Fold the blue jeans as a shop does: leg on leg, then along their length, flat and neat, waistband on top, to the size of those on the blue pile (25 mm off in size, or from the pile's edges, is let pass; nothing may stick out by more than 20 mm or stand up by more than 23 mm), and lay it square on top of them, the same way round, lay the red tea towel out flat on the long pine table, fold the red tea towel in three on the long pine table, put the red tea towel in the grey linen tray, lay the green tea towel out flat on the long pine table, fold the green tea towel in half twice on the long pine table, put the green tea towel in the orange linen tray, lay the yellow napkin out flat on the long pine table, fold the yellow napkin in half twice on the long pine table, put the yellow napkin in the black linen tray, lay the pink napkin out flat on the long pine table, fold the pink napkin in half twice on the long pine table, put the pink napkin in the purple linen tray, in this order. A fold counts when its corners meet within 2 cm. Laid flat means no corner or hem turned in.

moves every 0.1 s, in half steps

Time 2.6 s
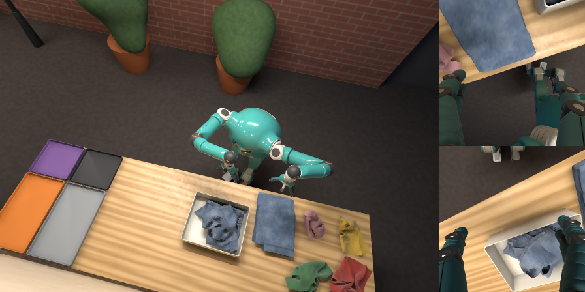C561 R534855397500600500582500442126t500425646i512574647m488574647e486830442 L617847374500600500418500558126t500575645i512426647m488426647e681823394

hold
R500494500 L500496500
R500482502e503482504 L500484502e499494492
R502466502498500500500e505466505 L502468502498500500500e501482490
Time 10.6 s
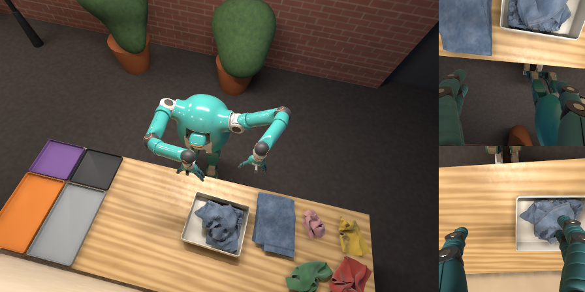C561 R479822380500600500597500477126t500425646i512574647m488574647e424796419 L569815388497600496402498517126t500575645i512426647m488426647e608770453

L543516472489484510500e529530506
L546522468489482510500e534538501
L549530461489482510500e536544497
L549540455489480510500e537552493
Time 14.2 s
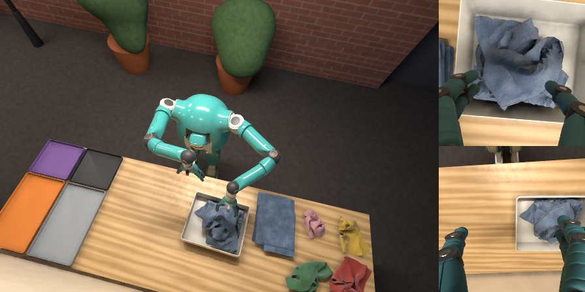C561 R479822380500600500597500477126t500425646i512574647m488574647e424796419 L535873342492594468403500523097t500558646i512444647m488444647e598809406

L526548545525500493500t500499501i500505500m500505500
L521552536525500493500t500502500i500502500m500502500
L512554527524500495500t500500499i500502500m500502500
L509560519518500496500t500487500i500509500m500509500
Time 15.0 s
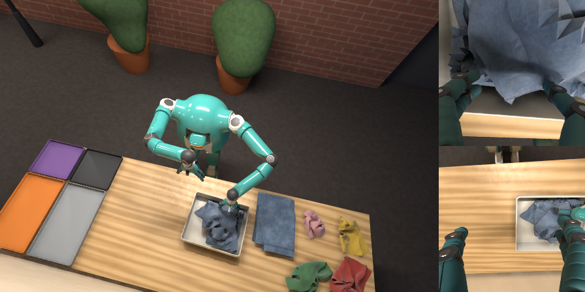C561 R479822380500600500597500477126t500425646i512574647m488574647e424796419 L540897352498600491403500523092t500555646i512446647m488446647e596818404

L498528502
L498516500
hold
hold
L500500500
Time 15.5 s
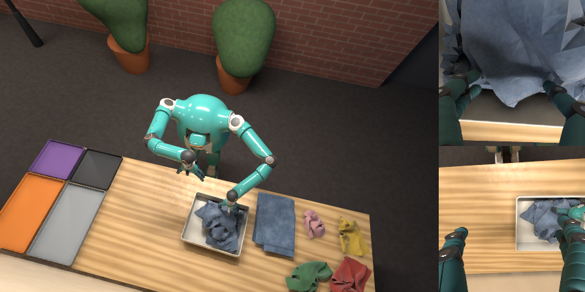C561 R479822381500600500597500477126t500425646i512574647m488574647e424796419 L539900352498600492403500523092t500555645i512446647m488446647e595820403

hold
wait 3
Lt500492501i500503500m500503500
Lt500491500i500504500m500504500
Lt500493500i500504500m500504500
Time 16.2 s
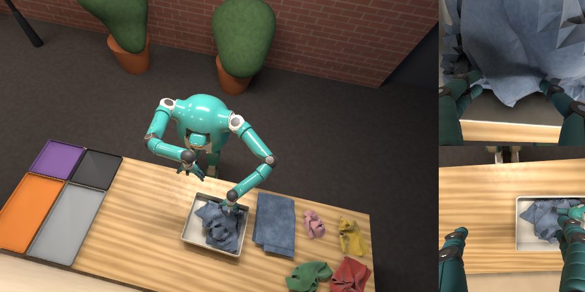C561 R479822381500600500597500477126t500425646i512574647m488574647e424796419 L539900352498600492403500523083t500549646i512449647m488449647e596820403

Lt500499500i500504500m500504500
Li500504500m500504500
Li500504500m500504500
Lt500498500i500504500m500504500
Lt500497500i500504500m500504500
Lt500497500i500505500m500505500
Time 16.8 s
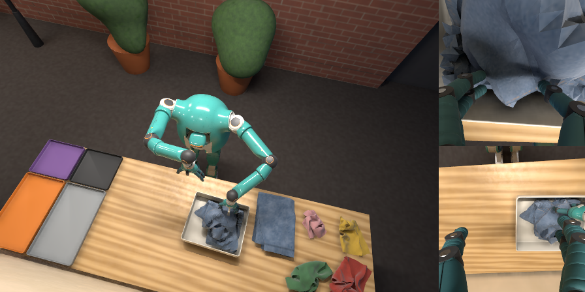C561 R479822380500600500597500477126t500425646i512574647m488574647e424796419 L539900352498600492403500523075t500547646i512455647m488455647e596820403

Lt500497500i500505500m500505500
Lt500497500i500505500m500505500
Lt500497500i500505500m500505500
Lt500497500i500505500m500505500
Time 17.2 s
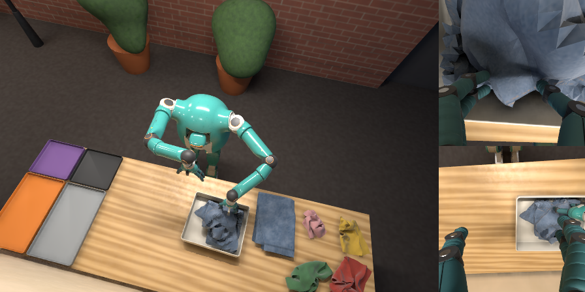C561 R479822380500600500597500477126t500425646i512574647m488574647e424796419 L539900352498600491403500523067t500545646i512461647m488461647e596820403

L500498500t500496500i500505500m500505500
L500484498498500500500t500495500i500505500m500505500
L497464496494500501500t500495500i500505500m500505500
L493440495488500502500t500495500i500505500m500505500
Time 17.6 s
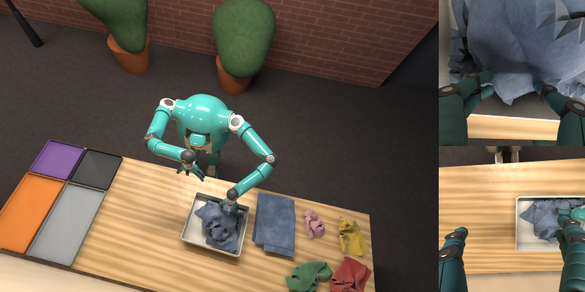C561 R479822380500600500597500477126t500425646i512574647m488574647e424796419 L539894351497599488403500523057t500540646i512466647m488466647e596818404

L491422495486500504500t500495500i500505500m500505500
L491414493486500504500t500495500i500505500m500505500
L491414491486500504500t500495500i500506500m500506500
L490414487484500504500t500495500i500506500m500506500
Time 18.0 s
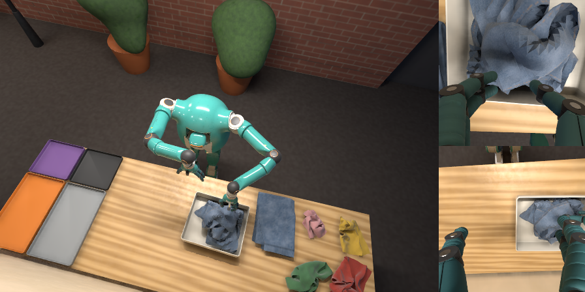C561 R479822380500600500597500477126t500425646i512574647m488574647e424796419 L537876349494597477403500523045t500534646i512472647m488472647e599811407

L490414485484500504500t500494500i500506500m500506500
L490412487484500502500t500494500i500506500m500506500e501462510
L491412491486500502500t500494500i500506500m500506500
L491412495486500504500t500494500i500506500m500506500
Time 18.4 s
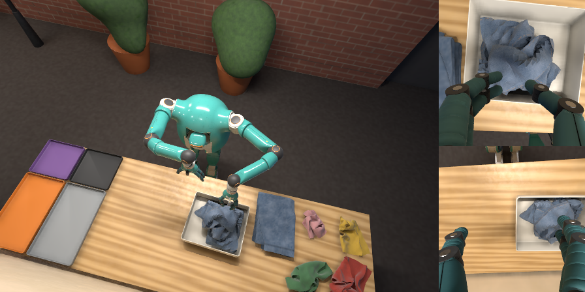C561 R479822381500600500597500477126t500425646i512574647m488574647e424796419 L535856347492594466403500523031t500527646i512479647m488479647e600803409

L494418497486500504500t500494500i500506500m500506500
L494436497488500504500t500494500i500506500m500506500
L496458497492500501500t500494500i500506500m500506500
L498480498496500501500t500494500i500506500m500506500
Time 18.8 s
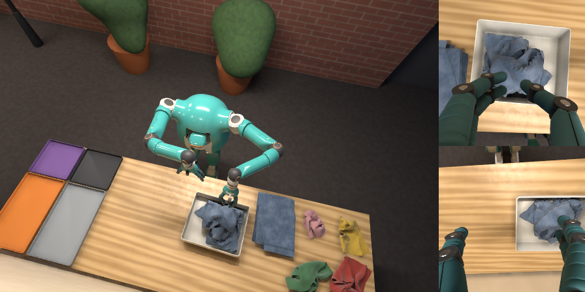C561 R479822381500600500597500477126t500425646i512574647m488574647e424796419 L534844346490591459403500523017t500520646i512486647m488486647e601799411

Lt500494500i500506500m500506500
Lt500494500i500506500m500506500
L500500500t500494500i500506500m500506500
Lt500494500i500506500m500506500
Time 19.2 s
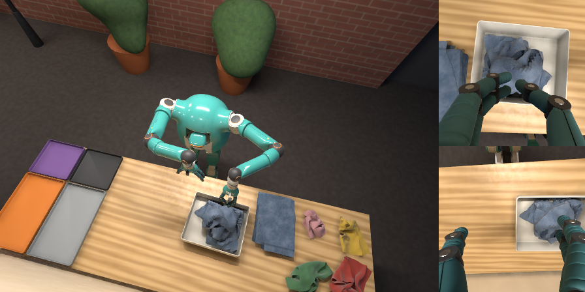C561 R479822381500600500597500477126t500425646i512574647m488574647e424796419 L534844346490591459403500523003t500513646i512493647m488493647e601799411

L500502500t500502499i500494499m500494499
L502510500502500500500t500512499i500484499m500484499
L506522501506500499500t500521500i500480500m500477500
L508540503510500497500t500525500i500476500m500476500
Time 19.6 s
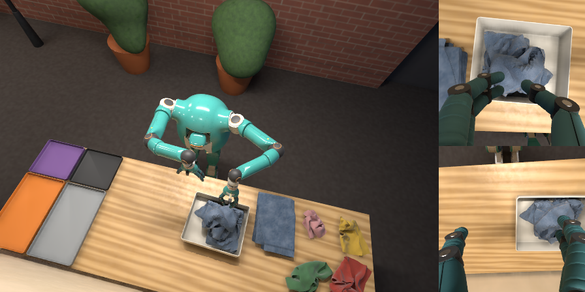C561 R479822381500600500597500477126t500425646i512574647m488574647e424796419 L534847346491592462403500523031t500526646i512478647m488477647e601800411

L509556505512500496500t500527500i500472500m500472500
L510572503516500496500t500525500i500471500m500472500
L512584500518500496500e492524487
L513590504520500495500e490526485
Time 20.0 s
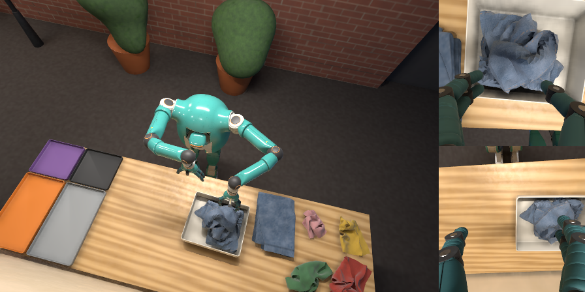C561 R479822380500600500597500477126t500425646i512574647m488574647e424796419 L537864347494596473403500523088t500553646i512449647m488448647e600804409

L511590509520500495500e490530485
L509592507520500495500e485534482
L506588503518500496500t500501500
L501588504512500496500
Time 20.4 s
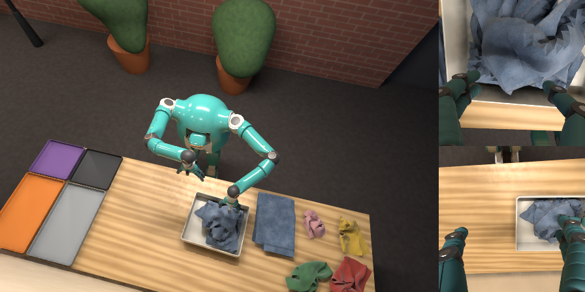C561 R479822380500600500597500477126t500425646i512574647m488574647e424796419 L539883349497599487403500523092t500555646i512446647m488446647e597812405

L497584506508500499500
L499574508506500499500
L501562508504500499500
L501546506502500500500
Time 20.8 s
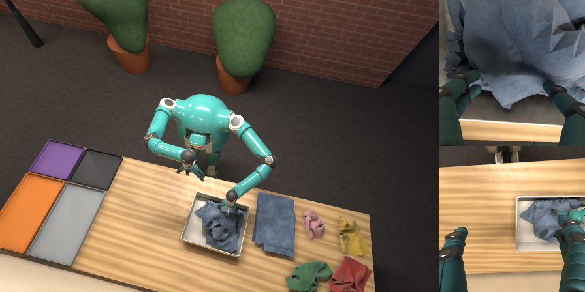C561 R479822381500600500597500477126t500425646i512574647m488574647e424796419 L538899350497600491403500523092t500555646i512446647m488446647e595819402

L503530504502500500500
L502516502
L500506502
hold
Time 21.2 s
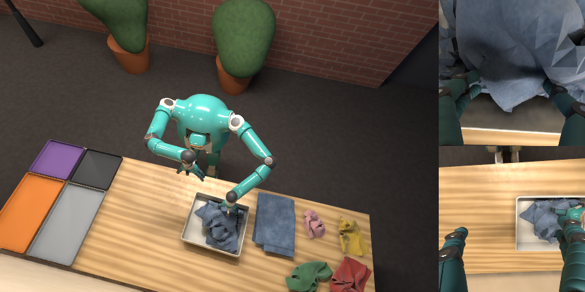C561 R479822381500600500597500477126t500425646i512574647m488574647e424796419 L539901351497600492403499523092t500555646i512446647m488446647e594821402

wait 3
Lt500495500i500503500m500503500
Lt500494500i500504500m500504500
Li500504500
Li500504500m500504500
Li500504500m500504500
Lt500498500i500505500m500504500
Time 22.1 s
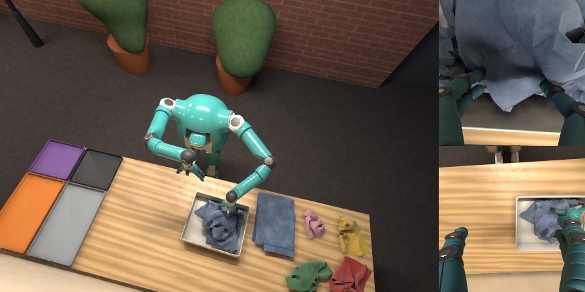C561 R479822381500600500597500477126t500425646i512574647m488574647e424796419 L539901351497600492403499523082t500551646i512451647m488451647e594821402

Lt500497500i500505500m500505500
Lt500496500i500505500m500505500
Lt500496500i500505500m500505500
Lt500496500i500505500m500505500
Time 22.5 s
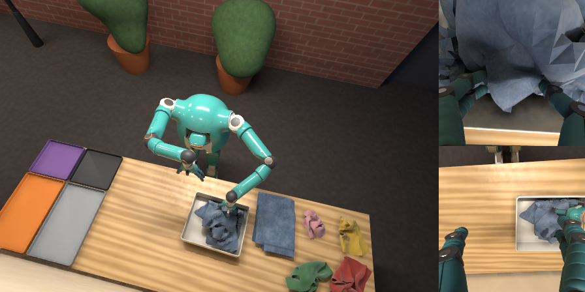C561 R479822381500600500597500477126t500425646i512574647m488574647e424796419 L539901351497600492403499523075t500548646i512456647m488457647e594821402

Lt500496500i500505500m500505500
Lt500496500i500505500m500505500
Lt500496500i500505500m500505500
Lt500495500i500505500m500505500
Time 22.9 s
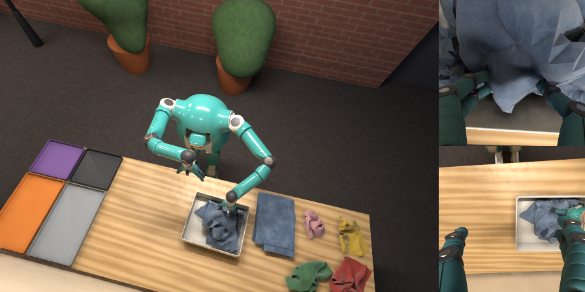C561 R479822381500600500597500477126t500425646i512574647m488574647e424796419 L539901351497600492403499523066t500545645i512461647m488462647e594821402

Lt500495500i500505500m500505500
Lt500495500i500505500m500505500
Lt500495500i500505500m500505500
Lt500495500i500505500m500505500
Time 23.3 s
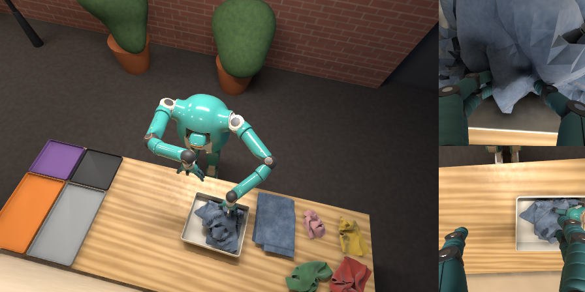C561 R479822381500600500597500477126t500425646i512574647m488574647e424796419 L539901351497600492403499523057t500541646i512466647m488468647e594821402

Lt500495500i500506500m500506500
Lt500495500i500506500m500506500
Lt500495500i500506500m500506500
Lt500495500i500506500m500506500
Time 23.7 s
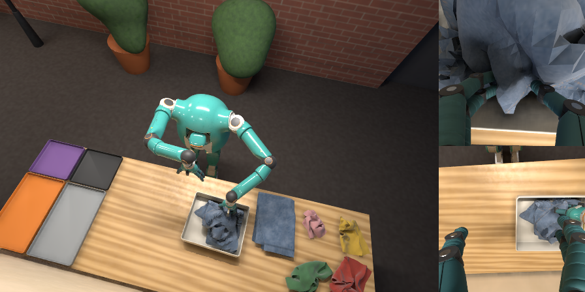C561 R479822381500600500597500477126t500425646i512574647m488574647e424796419 L539901351497600492403499523046t500536646i512471647m488474647e594821402

Lt500495500i500506500m500506500
Lt500495500i500506500m500506500
Lt500495500i500507500m500506500
Lt500495500i500507500m500506500
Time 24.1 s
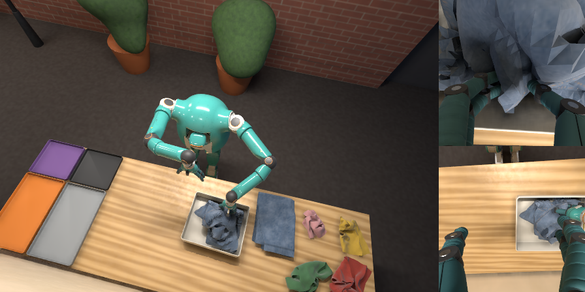C561 R479822381500600500597500477126t500425646i512574647m488574647e424796419 L539901351497600492403499523035t500531646i512477647m488480647e594821402

Lt500494499i500507499m500506499
Lt500494500i500507499m500506499
Lt500495500i500507499m500506500
Lt500495500i500506499m500505500
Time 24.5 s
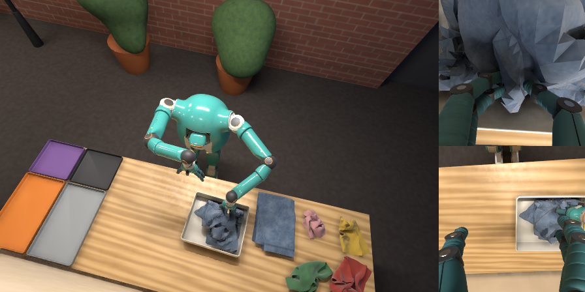C561 R479822380500600500597500477126t500425646i512574647m488574647e424796419 L539901351498600492403500523023t500525646i512484647m488486647e594821402

Lt500495500i500506500m500505500
Lt500495500i500506500m500506500
Lt500495500i500506500m500506500
Lt500495500i500507500m500506500
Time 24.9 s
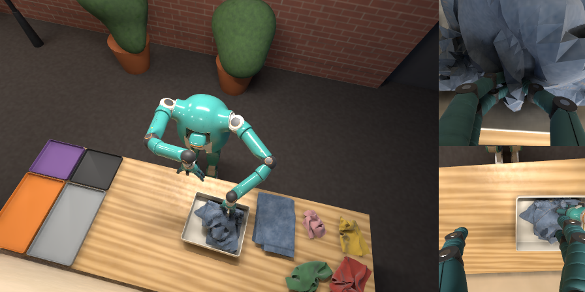C561 R479822380500600500597500477126t500425646i512574647m488574647e424796419 L539901351498600491403500523012t500519646i512489647m488492647e594821402

Lt500494500i500507499m500507499
Lt500494500i500507499m500507499
Lt500494499i500508499
Lt500493499
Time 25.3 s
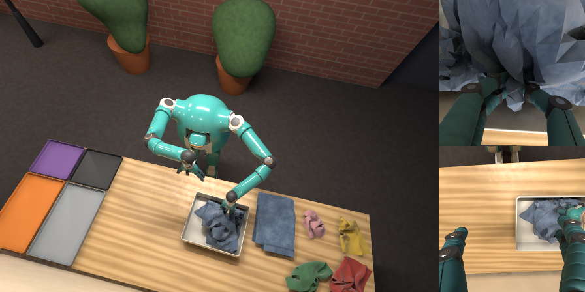C561 R479822380500600500597500477126t500425646i512574647m488574647e424796419 L539901351497600491403500523004t500515646i512494648m488496648e594821402

Lt500493497i500506497m500506497
Lt500483492i500513493m500514493
Lt500474486i500520488m500522488
Lt500471484i500522487m500524487
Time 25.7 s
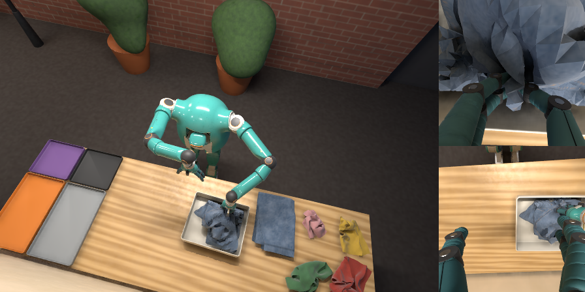C561 R479822380500600500597500477126t500425646i512574647m488574647e424796419 L539901351497600491403500523000t500514646i512495647m488497647e594821402

Li500522488m500523487
hold
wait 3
L498486498498500500500
L497468496494500501500
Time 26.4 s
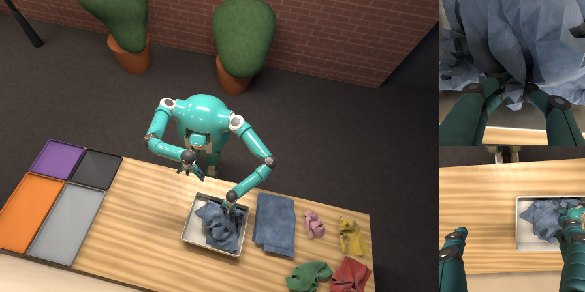C561 R479822380500600500597500477126t500425646i512574647m488574647e424796419 L538899351497599490403500523000t500514646i512496647m488498647e594821402

L495448495488500502500
L493432493484500504500
L489412491480500505500
L487396492478500505500
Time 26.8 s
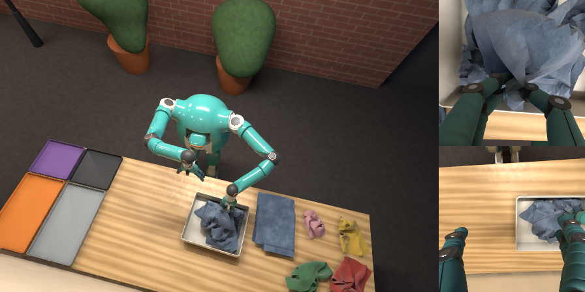C561 R479822380500600500597500477126t500425646i512574647m488574647e424796419 L536883349495597478403500523000t500514646i512496647m488498647e598814405

L489392495476500505500e519450524
L493394495476500505500e522452525
L493392495477500507500e517458524
L489394493477500507500
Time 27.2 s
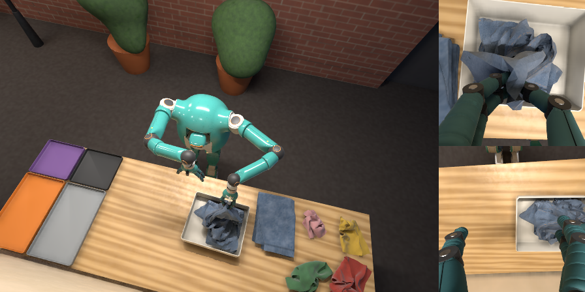C561 R479823380500600500597500477126t500425646i512574647m488574647e424797419 L534859347490591461403500523000t500514646i512496647m488498647e602805410

L487388490474500505500
L489392489474500505500
L490390489473500508500
L492392489473500508500
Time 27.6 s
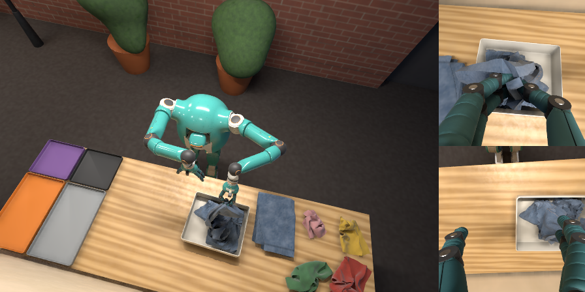C561 R479822380500600500597500477126t500425646i512574647m488574647e424796419 L532835344486581443403500523000t500514646i512496647m488498647e604798414

L492394489474500505500
L492396489474500505500e500472512
L493406493476500505500e502474514
L496422499480500505500
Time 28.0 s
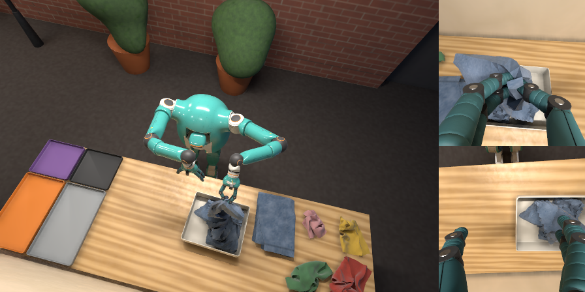C561 R479822381500600500597500477126t500425646i512574647m488574647e424796419 L530814342483569430403500523000t500514646i512496647m488498647e604793417

L498442498484500504500
L499462496490500503500
L500480498494500503500
hold
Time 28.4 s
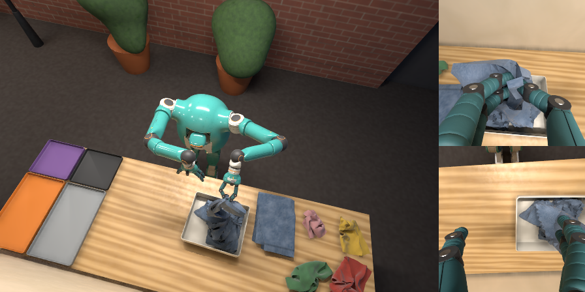C561 R479822380500600500597500477126t500425646i512574647m488574647e424796419 L530807342482564426403500523000t500514646i512496647m488498647e604791418

hold
L500500500
hold
hold
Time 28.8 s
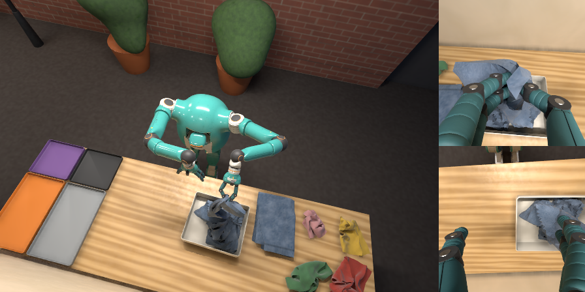C561 R479822380500600500597500477126t500425646i512574647m488574647e424796419 L530807342482564426403500523000t500514646i512496647m488498647e604791418

hold
hold
hold
hold
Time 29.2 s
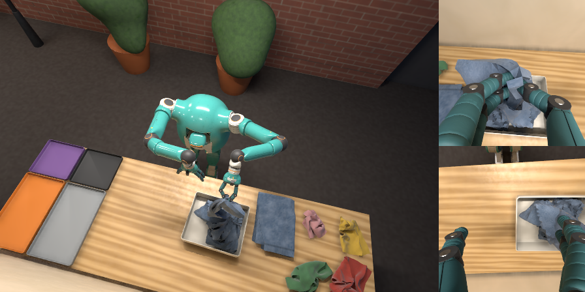C561 R479822380500600500597500477126t500425646i512574647m488574647e424796419 L530807342482564426403500523000t500514646i512496647m488498647e604791418

hold
hold
hold
hold
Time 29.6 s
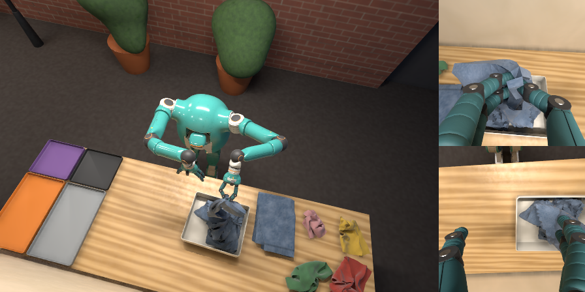C561 R479822380500600500597500477126t500425646i512574647m488574647e424796419 L530807342482564426403500523000t500514646i512496647m488498647e604791418

hold
hold
hold
hold
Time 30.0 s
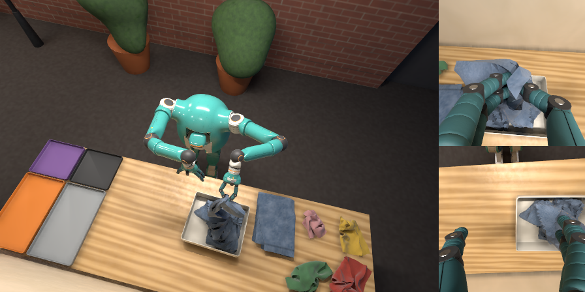C561 R479822380500600500597500477126t500425646i512574647m488574647e424796419 L530807342482564426403500523000t500514646i512496647m488498647e604791418

hold
hold
hold
hold
hold
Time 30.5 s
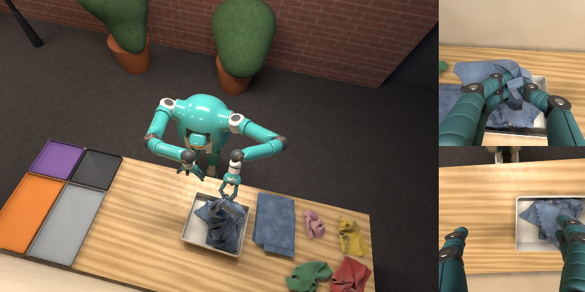C561 R479822380500600500597500477126t500425646i512574647m488574647e424796419 L530807342482564426403500523000t500514646i512496647m488498647e604791418

hold
L500496500
L497486496496500501500
L495472493492500501500
L496450486486500504500
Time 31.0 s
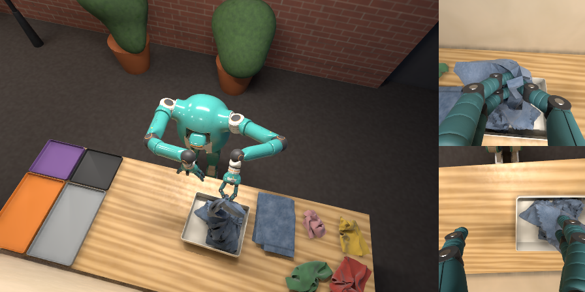C561 R479822380500600500597500477126t500425646i512574647m488574647e424796419 L530804341482562424403500523000t500514646i512496647m488498647e604791417

L496430482482500504500
L494408483478500505500
L490396483474500505500
L487392480473500508500e481476494
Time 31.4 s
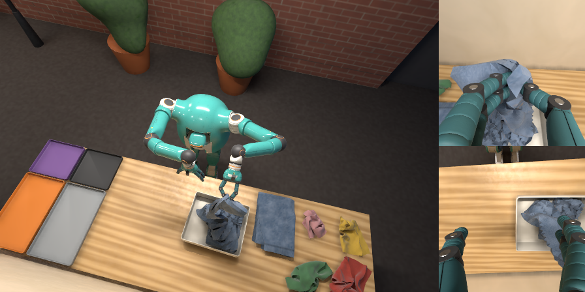C561 R479822380500600500597500477126t500425646i512574647m488574647e424796419 L528785337480549415403500523000t500514646i512496647m488498647e601788416

L485394478473500508500e477476493
L490394483473498506500e479480493
L493384495471500508500e482476500
L496398497473500506500e481482496
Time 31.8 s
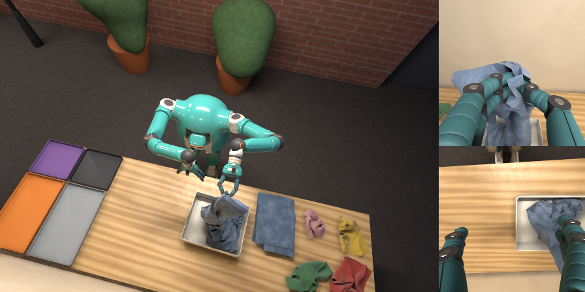C561 R479823380500600500597500477126t500425646i512574647m488574647e424797419 L526762333478531408403500523000t500514646i512496647m488498647e596783415

L494386503473500508500
L494394503475500507500
L496396503474500505500
L496392503474500505500
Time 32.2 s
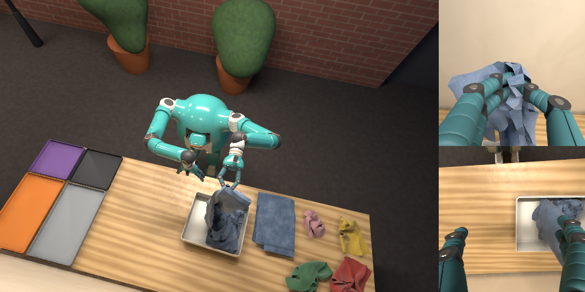C561 R479822380500600500597500477126t500425646i512574647m488574647e424796419 L525738333477512403403500523000t500514646i512496647m488498647e591778414

L494390503474500505500
L494394503475500507500
L496396503475500507500
L498406500478500505500
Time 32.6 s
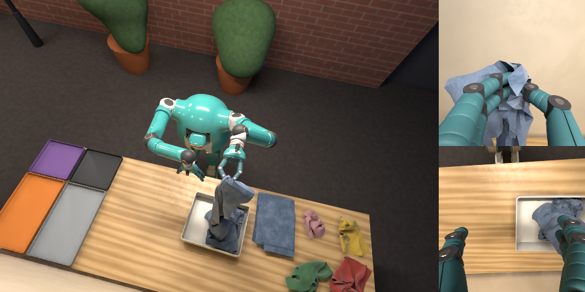C561 R479822380500600500597500477126t500425646i512574647m488574647e424796419 L524714333477494403403500523000t500514646i512497647m488498647e583772413

L498418500480500505500
L498440502484500504500
L499458504490500503500
L500478502494498503500
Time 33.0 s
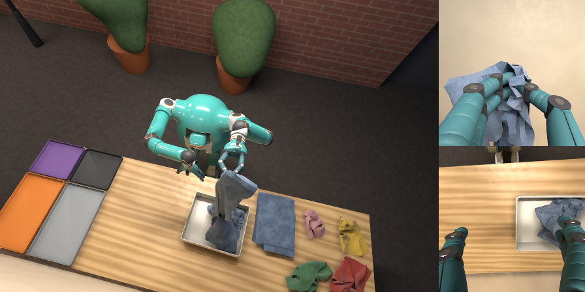C561 R479822380500600500597500477126t500425646i512574647m488574647e424796419 L524701334477484404403500523000t500513646i512497647m488498647e578768413

hold
L498500500498500500500
hold
hold
